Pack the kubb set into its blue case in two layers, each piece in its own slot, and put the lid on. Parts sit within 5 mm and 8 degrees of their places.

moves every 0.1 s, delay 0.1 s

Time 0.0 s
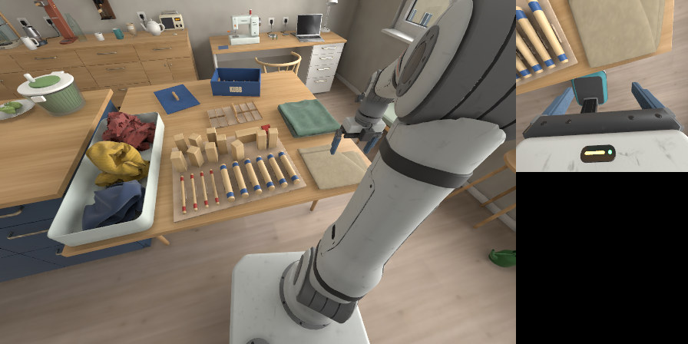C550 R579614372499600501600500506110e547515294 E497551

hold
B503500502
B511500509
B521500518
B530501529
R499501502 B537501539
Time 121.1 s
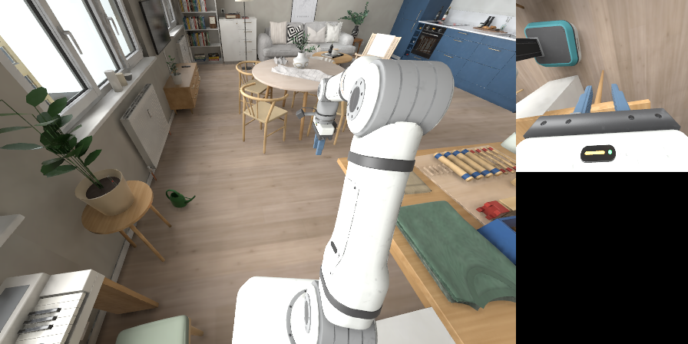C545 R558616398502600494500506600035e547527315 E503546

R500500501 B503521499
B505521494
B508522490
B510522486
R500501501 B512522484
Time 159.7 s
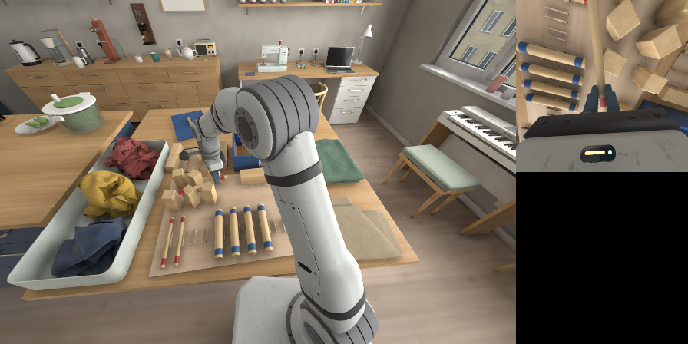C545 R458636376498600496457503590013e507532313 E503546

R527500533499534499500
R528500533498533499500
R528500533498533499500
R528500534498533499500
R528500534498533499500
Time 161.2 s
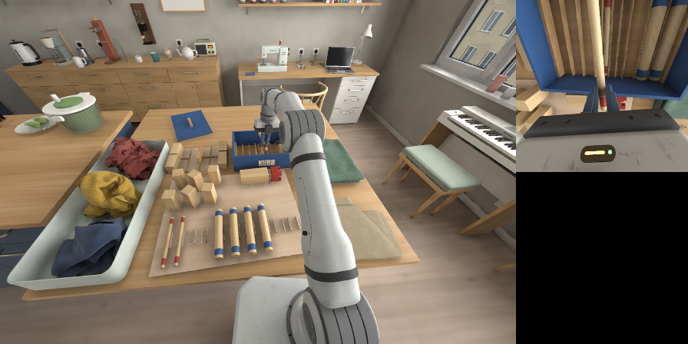C545 R506638436491599491598511518013e527563351 E503546

R504501506
hold
hold
hold
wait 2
R501511499501500500500
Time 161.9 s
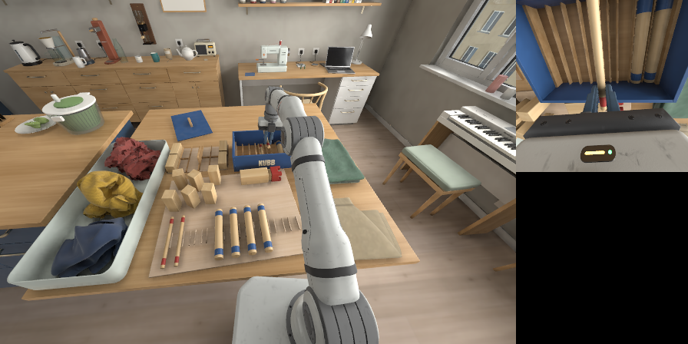C545 R509639440490599492599511511013e528568354 E503546

R501523498
R501534498
R500538500
R500538500
R500534500
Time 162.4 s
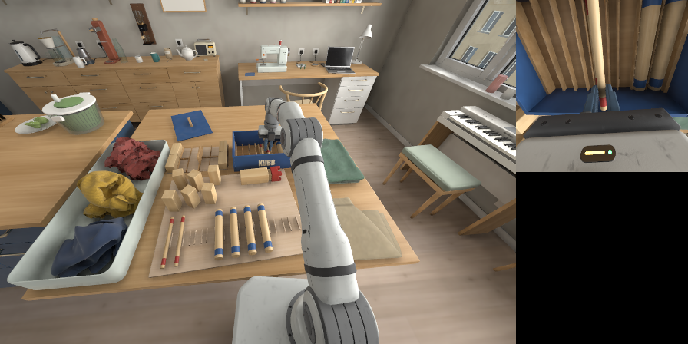C545 R509651440490599493599511511013e528571355 E503546

R500527500
R500521500
R500515499
R500512499
R500507500
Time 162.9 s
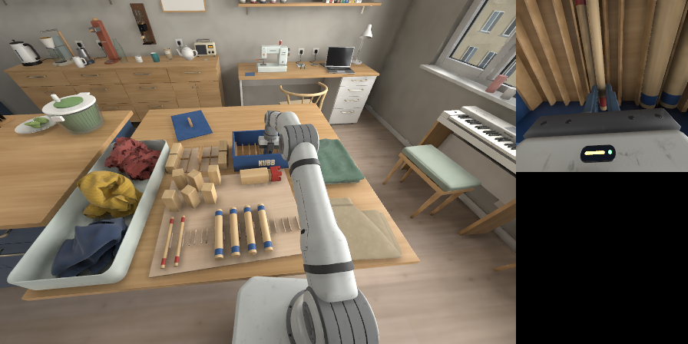C545 R509666440490599493599511511013e528576358 E503546

R500503500
hold
hold
R500500499500500500514
R500500499500500500506
hold
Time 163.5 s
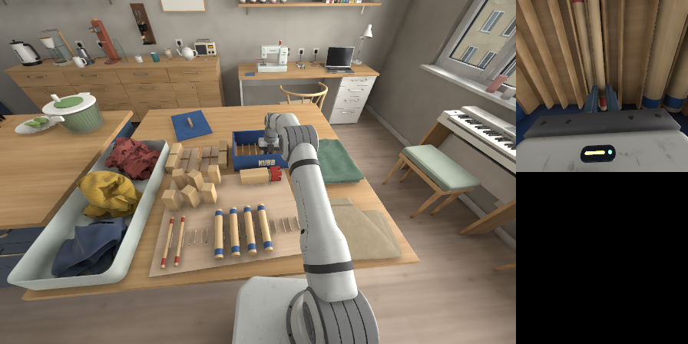C545 R509667440490599493599511511013e528577358 E503546

hold
hold
hold
R500492500
R500477500
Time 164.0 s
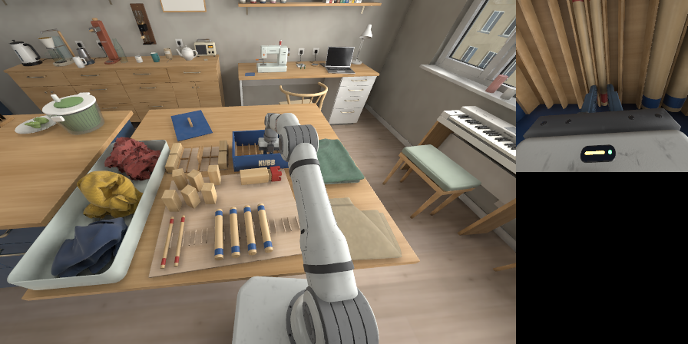C545 R509667440490599493599511511019e528577358 E503546

R500461500
R500452500500499500500
R493451493501493500517
R481456479501482500500
R470466467502473500500
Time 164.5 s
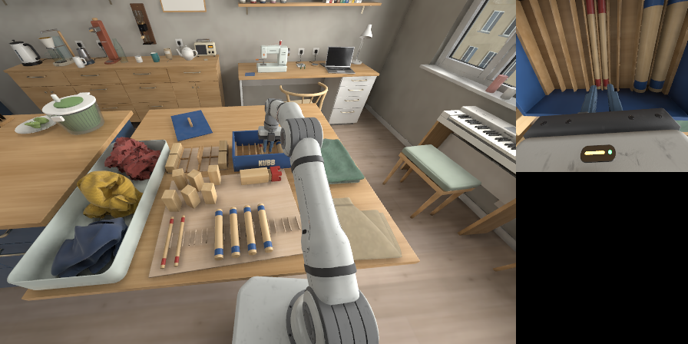C545 R508648439490599493598511515019e527567353 E503546

R464479461502468501500
R464490461502467501500
R465496462502468501500
R467498464502468500500
R468499465502468500500
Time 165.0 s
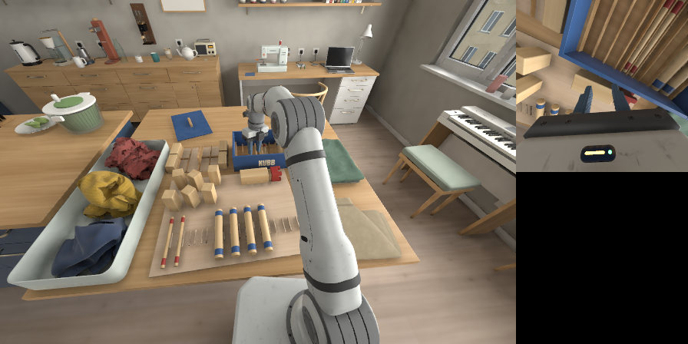C545 R491638419493600494575510566036e520549339 E503546

R469499467502467501500
R470499468501467501500
R471500468501468501500
R472500469502468501500
R472499469502468501500
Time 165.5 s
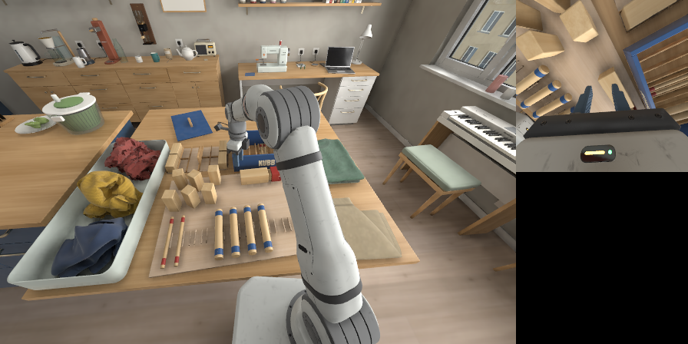C545 R475638401496600494524507597036e512540328 E503546

R472499469501468500500
R471500470501468500500
R472500470501467500500
R472499470501467501500
R471499469501468501500
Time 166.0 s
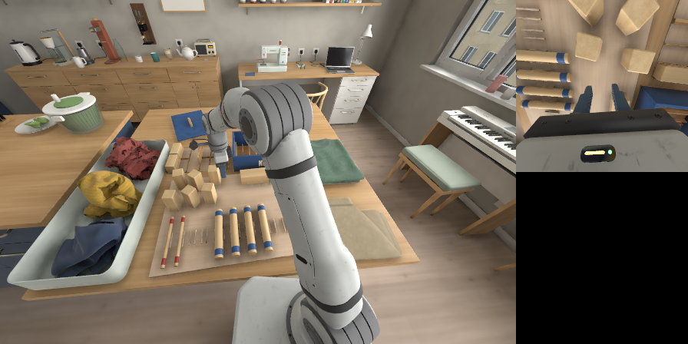C545 R460638384499600496464503593036e506536318 E503546

R470501469501468501500
R470502468501468500500
R470503467501468500500
R469506466501468500500
R468510466501468501500
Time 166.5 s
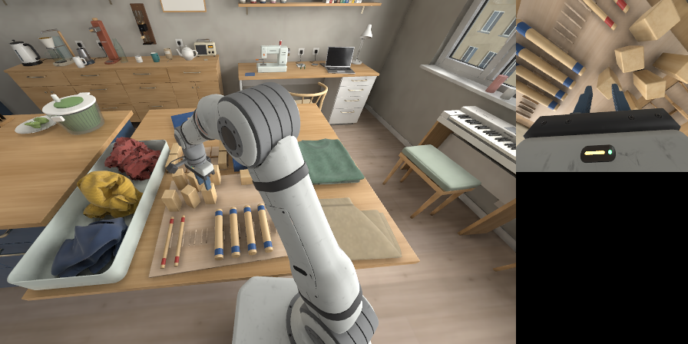C545 R444638367500600498417501556036e499533310 E503546

R467515465500467501500
R467521464500468500500
R467528465501470500500
R473528471501476501500
R483521482500484501500
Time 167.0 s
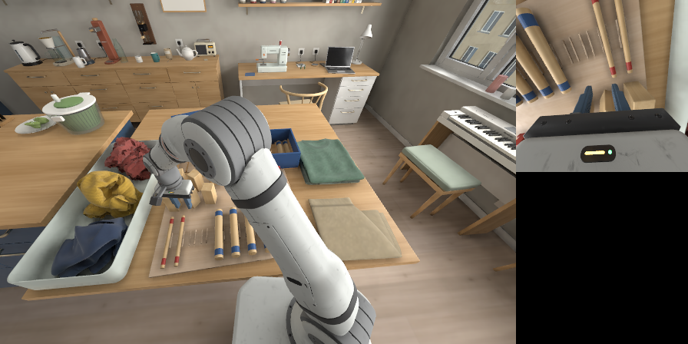C545 R427648348501600500400501500036e489536303 E503546

R491512491500492500500
R496506496500496500500
hold
hold
hold
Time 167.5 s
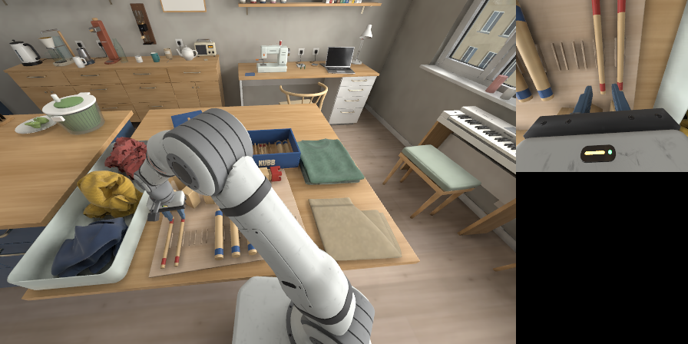C545 R422655342500600500401500483036e484539302 E503546

R500500500
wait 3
R500512500
R500523500500501500500
R500528500
R501525500
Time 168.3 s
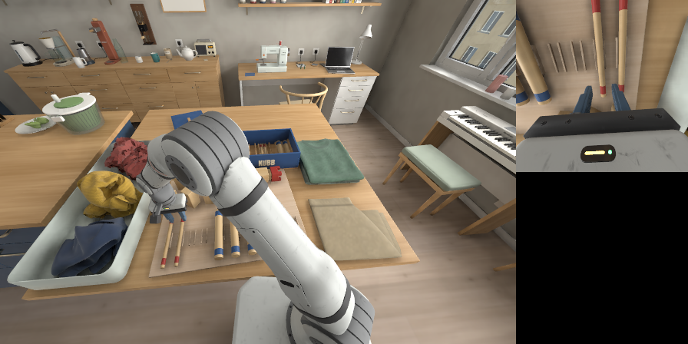C545 R422660342500600500401500484036e482542304 E503546

R501521499
R500516500500500500464
R500509500
R500504500
hold
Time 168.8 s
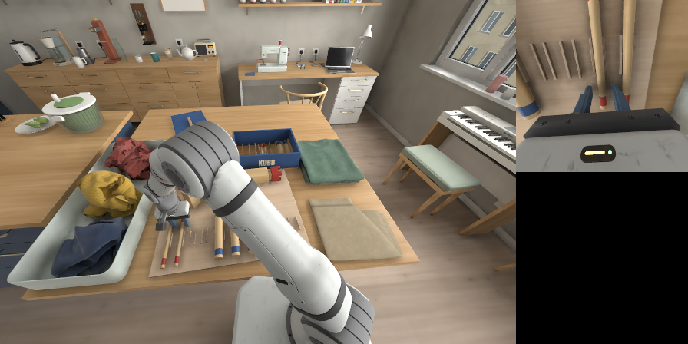C545 R422670342501600500401501484034e478546306 E503546

hold
hold
hold
hold
hold
R500483500
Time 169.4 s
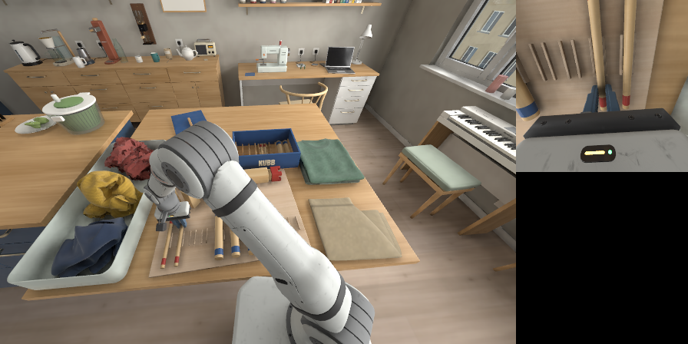C545 R422670342500600500401500484013e478547306 E503546

R500466501500501500500
R503451503500509500500
R506446506499518500500
R513448515499526500500
R520456525499531500500
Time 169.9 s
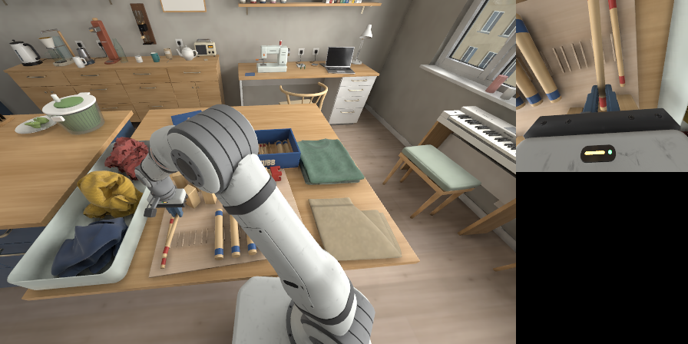C545 R424649344500600500400500502013e486538302 E503546

R526469531499533499500
R528480534498533499500
R528488535499532499500
R529493534499532499500
R528497533499532499500
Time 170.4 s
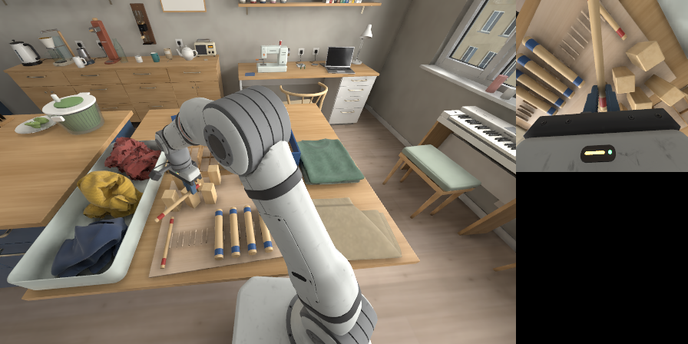C545 R437636362500600497419502559013e496533306 E503546

R527499533499533500500
R526500532499533499500
R526500532499532499500
R526500531499532499500
R526500531499532499500
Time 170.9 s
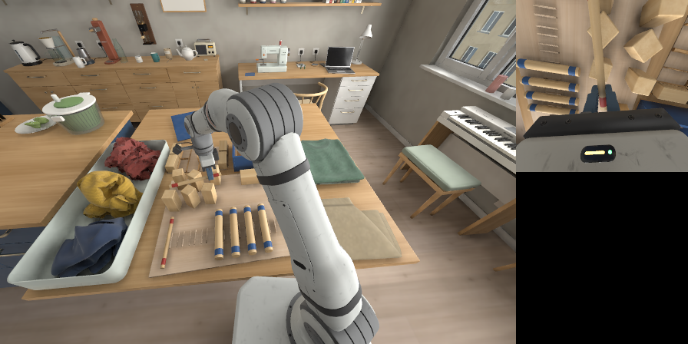C545 R452635380498600495467504594013e502535315 E503546

R526500531498532499500
R526500531498533499500
R526500532498533499500
R526499532499532499500
R527500532499532499500
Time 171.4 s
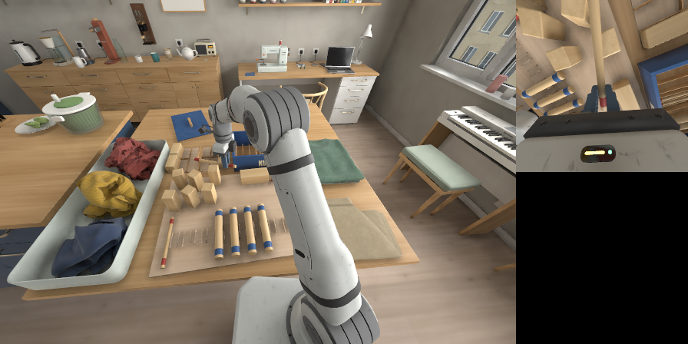C545 R465635397496600492528509596013e508540325 E503546

R527500533498533499500
R528500534498533499500
R529500536498532499500
R531501537498532499500
R532502539497532499500
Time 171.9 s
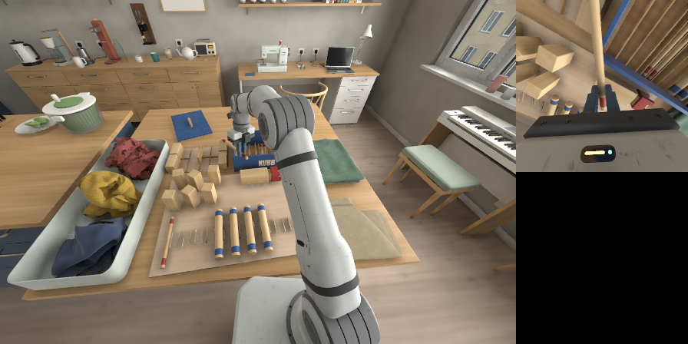C545 R480635416493599491578511562013e514548336 E503546

R534503543497532499500
R535503543498530499500
R529505535498523499500
R520505524499515499500
R510503513500508499500
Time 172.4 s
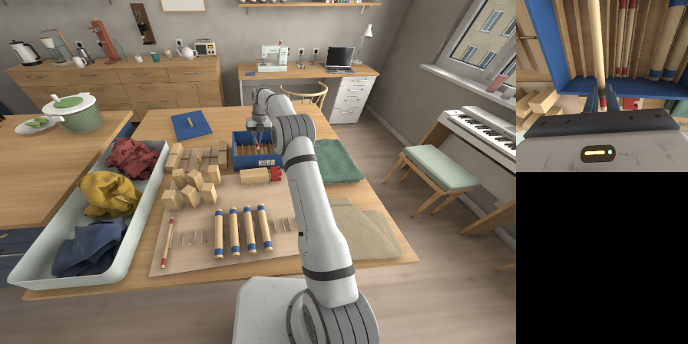C545 R496637436490599490598511516013e521565351 E503546

R504501505
hold
R500500500500500500500
hold
hold
hold
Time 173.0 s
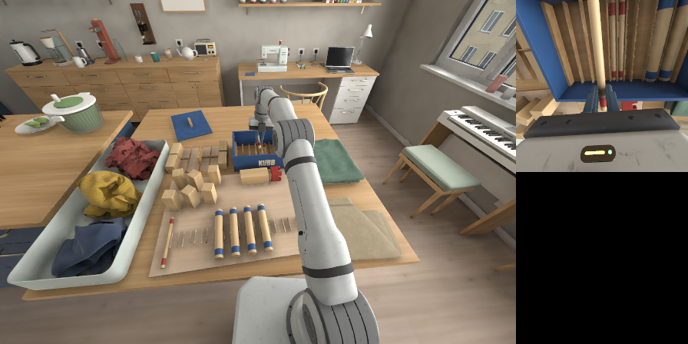C545 R498638439490599490599511511013e523570354 E503546

R500511500
R501523500499500499500
R500534500
R500538500
R500537499
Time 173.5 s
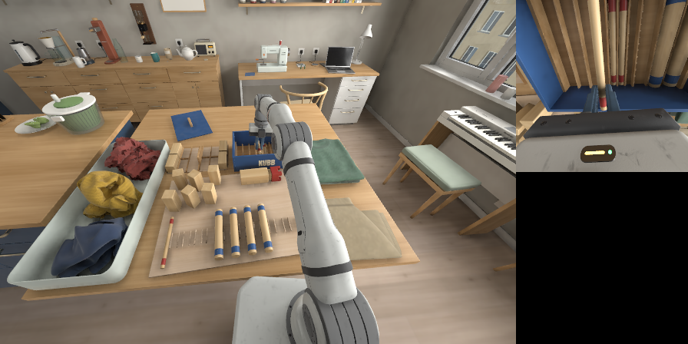C545 R498649439491599489599510511013e522573355 E503546

R500533500
R500527500
R500521500
R500515499
R500511500
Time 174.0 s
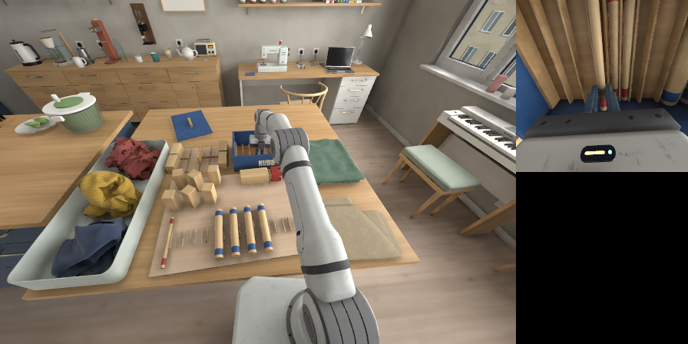C545 R498664439491599489599510511013e522579358 E503546

R500507500
hold
hold
R500501499500500501515
R500501499500500500506
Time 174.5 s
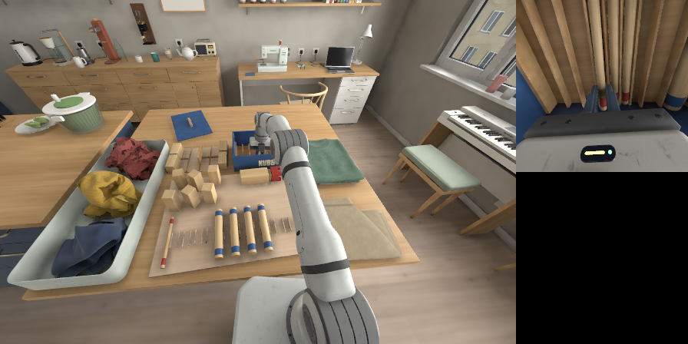C545 R498666439491599490599510510013e522581358 E503546

hold
hold
R499500500
hold
R501497500
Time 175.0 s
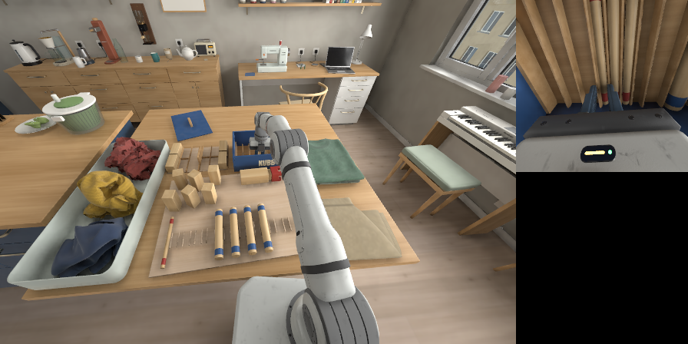C545 R498667439491599490599510510019e522581358 E503546

R501483500
R500466499500498500500
R495451495501491501500
R489447488501483501517
R478454476502475501500
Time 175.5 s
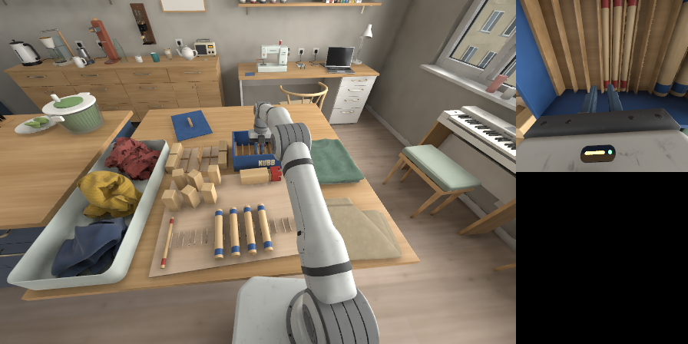C545 R497651437491599490598511519019e522574356 E503546

R468467465503469501500
R464480460503467501500
R464489460502467501500
R466495462501467501500
R466498463502467502500
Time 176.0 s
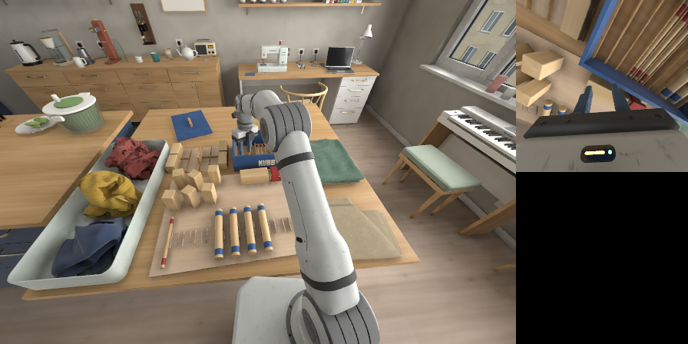C545 R480638418495599491571510570036e515554342 E503546

R468499464502467502500
R469499465502467501500
R469499467502467501500
R469500467501467501500
R470500467501467501500
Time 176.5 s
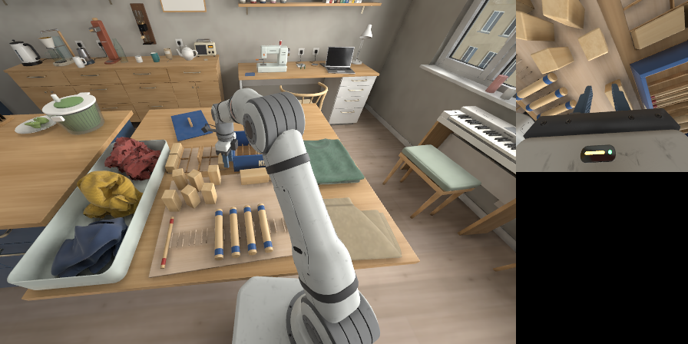C545 R463638399498600493517507598036e507544329 E503546

R471500468501467502500
R471499468501467502500
R470499468502467501500
R469499467502466501500
R470500466501466501500
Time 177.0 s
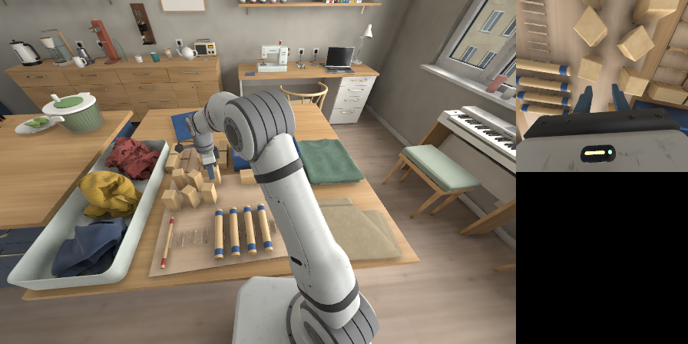C545 R448638382499600495456504590036e500539319 E503546

R470500467501467501500
R469502466501467501500
R467504465501467501500
R466507464501467501500
R465511463501467500500
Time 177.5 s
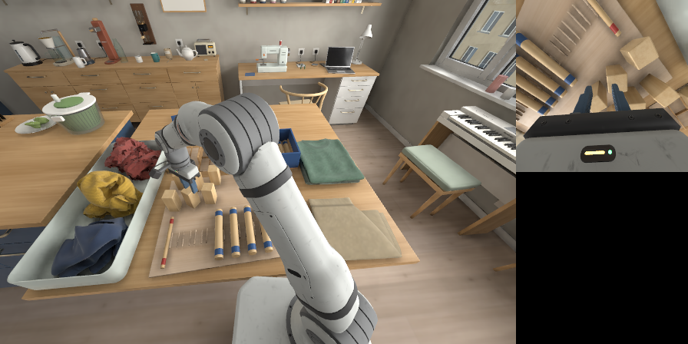C545 R431639363500600498412501547036e493537310 E503546

R465517462501467500500
R465524462501469501500
R467529465500472501500
R476525474500479500500
R486518485500488501500
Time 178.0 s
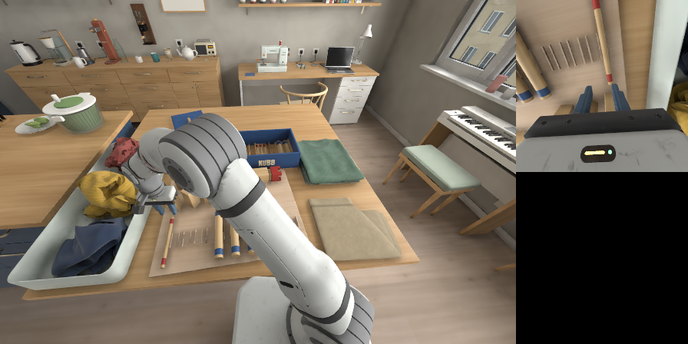C545 R413651343501600500400501492036e481541303 E503546

R495509493500494501500
R498504497
hold
hold
hold
hold
